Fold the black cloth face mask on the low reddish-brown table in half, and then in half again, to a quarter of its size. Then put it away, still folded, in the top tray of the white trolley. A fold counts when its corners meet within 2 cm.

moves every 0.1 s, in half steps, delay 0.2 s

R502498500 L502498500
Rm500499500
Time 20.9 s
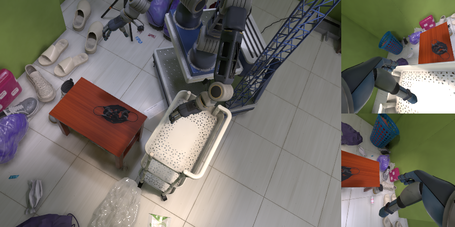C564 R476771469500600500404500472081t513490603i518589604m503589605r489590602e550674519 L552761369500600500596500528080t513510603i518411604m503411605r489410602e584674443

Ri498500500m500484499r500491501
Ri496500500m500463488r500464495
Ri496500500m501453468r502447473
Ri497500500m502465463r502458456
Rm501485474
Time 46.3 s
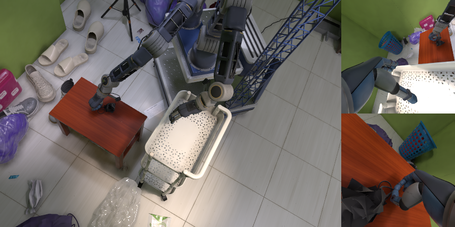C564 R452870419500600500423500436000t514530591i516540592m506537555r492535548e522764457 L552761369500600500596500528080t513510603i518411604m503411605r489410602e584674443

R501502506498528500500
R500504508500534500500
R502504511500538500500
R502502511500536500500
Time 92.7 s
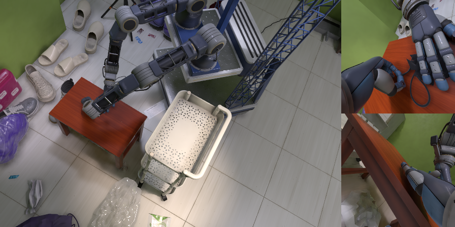C564 R468882433501593464485465408025t546587562i522620582m504629585r485623580e487773499 L442871421500600500549500413000t515468590i516458592m506463559r492466552e513777422

Ri499498503 L498492473500492502500r500500498
Rm499493507r501492508 L500494473500492502500m500500498r500499498
Ri500499502r501492509 L502496476500492500500
Ri500499501r501491509 L506498477500492500500m500499499
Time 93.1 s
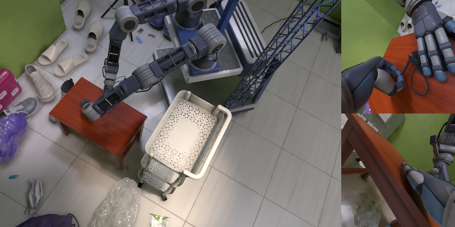C564 R468882433501593464485464408025t546587562i522620582m504629585r485623580e487773499 L442870416500600500554500416000t515467590i516458592m506463556r492465549e514778421

L505500479500492500500
Rm498493507 L504502483500492500500
Rr501491509 L505502489
L503500495500498500500
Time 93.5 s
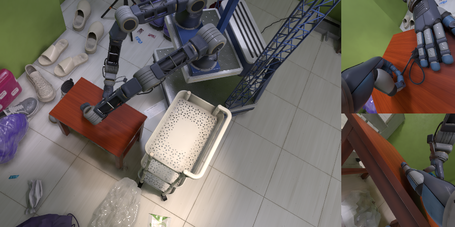C564 R468882433500593464485464408024t546587562i522619583m504628586r485622581e487773499 L442870411500600500559500419000t515467590i516458592m506462554r492464548e516779419

Ri500500499
hold
Ri500500499
Ri500500498m499494506r501491509
Ri500501498 Lt500499499i500500498m500500501r500501501
Ri500501498m498494505 Lt500505500i499493500m499499503r500501504
Ri500501497 Lt500509501i499488500m499501505r500501505
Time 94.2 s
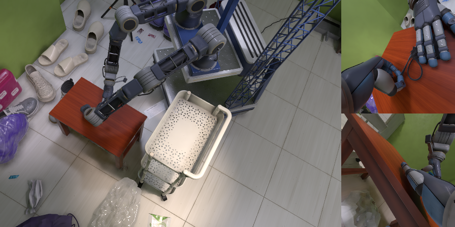C564 R468882433501593464485464408024t546587562i522619583m504628586r485622581e487773499 L443871410500600500560500420000t515467590i516457591m506462555r492464549e516779419

Ri500501497r501491510 Lt500509501i499489500r500501505
Ri500502496m499493507 Li499493500m500500502r500501504
R505512505i500502495r501490510 Lt500502500m500500502
Ri500503494 Lm500500503
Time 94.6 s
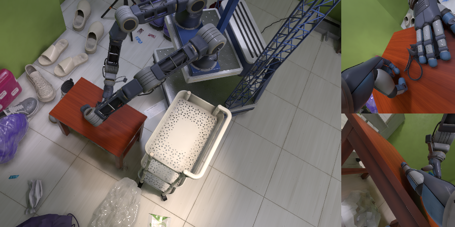C564 R468882433500593464485464408025t546587562i522620582m503628586r485623581e487773499 L443871410500600500560500420009t515476591i515445591m505463559r492466555e516779419

Ri500502496r500491509 Lm500500502
Ri500499501r500490509 Lm500500501
Rr500490510 L502496500m500500501
Ri500498503r500489510 L501490502500502500500
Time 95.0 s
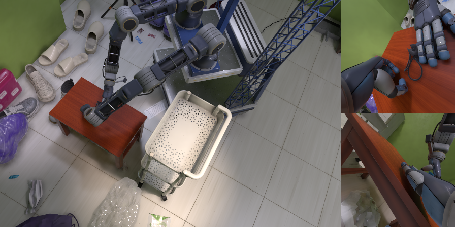C564 R468882433500593464485464408026t546587562i523622578m504628586r486623581e487773499 L443871410500600500560500420010t514477591i514444591m505463562r492466556e516779419

R505510505i500499503m499493508 L501484502
R505504505i500499502r500489511 L501476502500504502500
R505496505i500500501m499494507 L504472501500506502500
R505488505m499495505 L511472507500512500500e493468502
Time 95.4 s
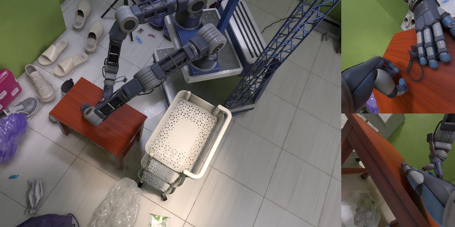C564 R468882433500593464485464408025t546587562i522621582m503628587r486621582e487772499 L443868410500600500558500419010t514477591i514444591m505463562r492466556e516776418

R503480505507500496500m499495505 L516470510500516500500e494464501
R503476503i500501499r500494505 L520470513500518500500
R504472501m501504496r499497502 L523474514500518500500
R508470502502500499500r500503497 L520480511500516500500
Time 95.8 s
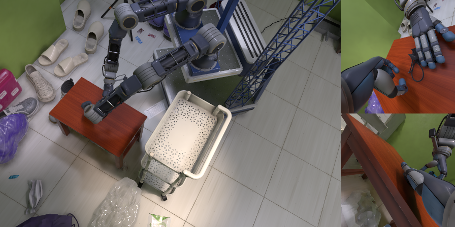C564 R468878434502594467484467407022t546587562i522621581m502622593r486613590e487767498 L446862412499600500549500413010t514477591i514444591m505463562r492466556e515767417

R515472506m501505494r500507494 L515486508500512500500
R531482509502500500500m501503496r500508493 L507492504
R542492514m500502498r500506494
R548496516i500500499
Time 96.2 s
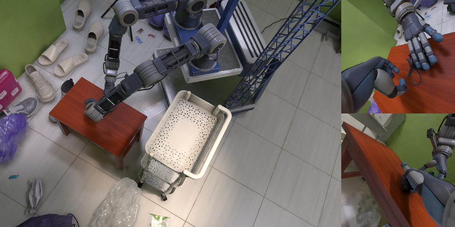C564 R472873435502595468484469406025t546587562i523622580m504628587r485619585e486761498 L449859414499600500541500409010t514477591i514444591m505463562r492466556e515763416

R548498516
R538498513 L501498502
R526498510i500501499
R513498505i500501499
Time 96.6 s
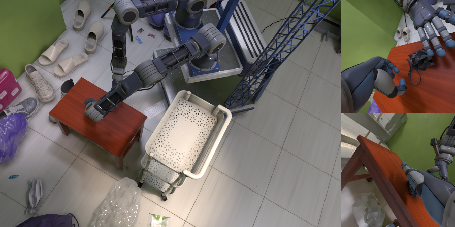C564 R482873439502595468484469406025t546587562i522620582m503629586r485622582e487758498 L449859414500600500542500409010t514477591i514444591m505463562r492466556e515763416

Ri500501498
Ri500501498
hold
Ri500501499 L500500500
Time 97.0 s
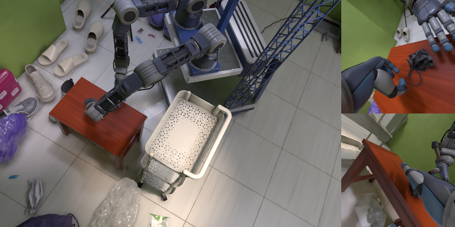C564 R483872439502595468484469406025t546587562i522620583m503629586r485622582e487758498 L449859414499600500542500409010t514477591i514444591m505463562r492466556e515763416

R502498500i500502498 L497508503500494500500t500497499i500503499m500500499r500500499
Ri500501498 L494516509500486500500t500499500i500501500m501500500r500500499
Ri500502498 L490526514500478500500t500498499i500502499m500500499
L488530516500474500500t500497499i500503499m500500497r500500498
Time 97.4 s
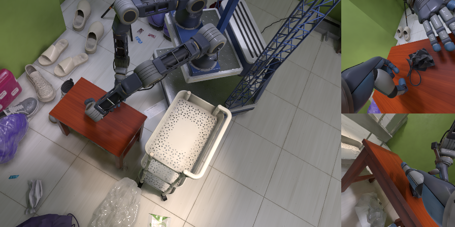C564 R483872439502595468484469406025t546587562i522621582m503629586r485622582e487758498 L448861415500600500546500411008t515475590i515445591m505463562r492466555e515764416

Ri500501498 L490526514500478498500r500500497
Ri500501498 L494518509500484500500t500501501i500499501m500500502r500500501
L497508505500492500500m500500503
Ri500501499 L500500502500496500500m500500502
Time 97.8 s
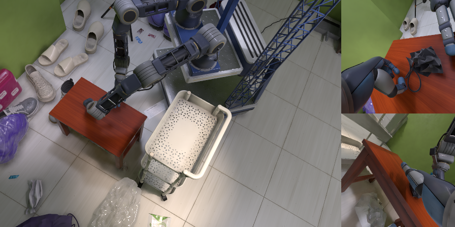C564 R483872439502595468484469406025t546587562i522620583m503629586r485622582e487758498 L446867417500600500560500420005t515473590i515447591m505463560r492466553e515766417

Ri500502498 Lm500500501
hold
Ri501502498 L502498500500502500500t500499500
L501500502500510500500t500497499i500503499m500500499r500500499
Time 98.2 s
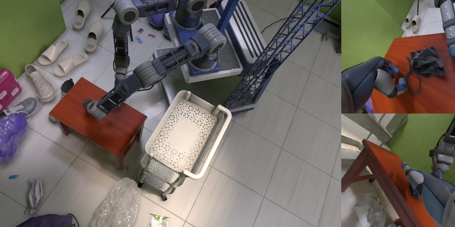C564 R483872439502595468484469406026t546587562i522621581m503629586r485622582e487758498 L446867417500600500561500421008t514475591i515445592m505464562r492466555e515766417

L500504502500518502500t500500499i499500500m500499500r500500501
Ri500501499 L500506502500524502500t500498499i500502499m500500499r500500499
L500506502500530500500t500497499i500503499m500500497r500500498
L500506502500534500500
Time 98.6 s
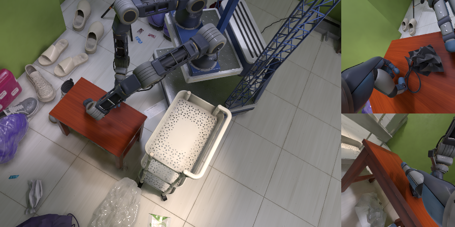C564 R483872439502595468484469406026t546587562i523621581m503629586r485622582e487758498 L446869418500600500551500414006t514474590i515446591m505463562r492466555e514771419

L501508502500532500500m500500497r500500498
L501512502500522500500t500502501i500499501m500500502r500500502
L502514500500510500500m500500502
L501512502
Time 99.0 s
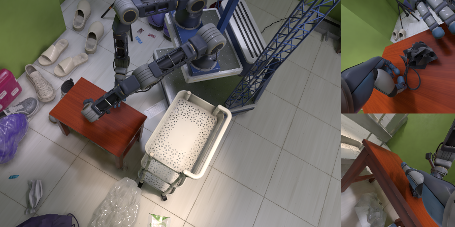C564 R483872439502595468484469406026t546587562i523622580m503629586r485622582e487758498 L445871418500600500531500405002t515471589i515449591m505463559r492466553e514785425

L502506500m500500502
L502504500
Lt500501501e500498502
L503502503e499490498
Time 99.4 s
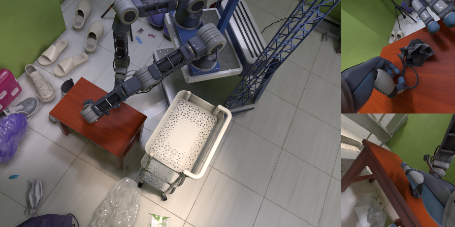C564 R483872439502595468484469406026t546587562i523622580m503629586r485622582e487758498 L445872418500600500530500405004t515473589i515448591m505464562r492466555e515793428

Lt499502502i499499501
hold
Lt499497501i500504500
Lt500496501
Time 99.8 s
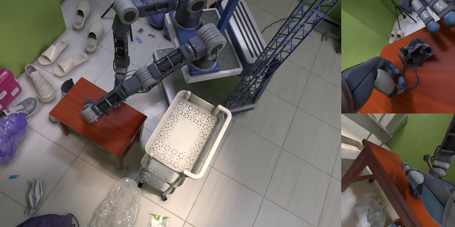C564 R483873439502595468484469406026t546587562i523622580m503629586r485622582e487758498 L445872418500600500530500405005t515473590i515448591m505464562r492466555e515792427

L502500500i501505500
L501498502i501505500
Lt500498500i501505500
L503500503500500502500t499497501i500505500
Li500505499
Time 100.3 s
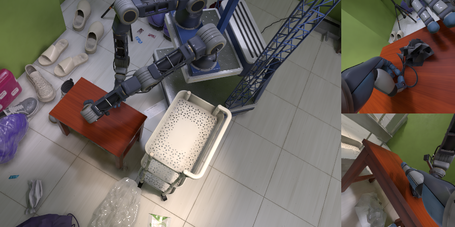C564 R483873439502595468484469406026t546587562i523622580m503629586r485622582e487758498 L445872418500600500530500405000t515470590i516454592m505464562r492466555e515792427

L501498502500500500500t500497501i501504499
Lt500500499i500501499
Lt500497498i501504497m500500499r500500499
Lt500496498i501505497m500500497r500500497
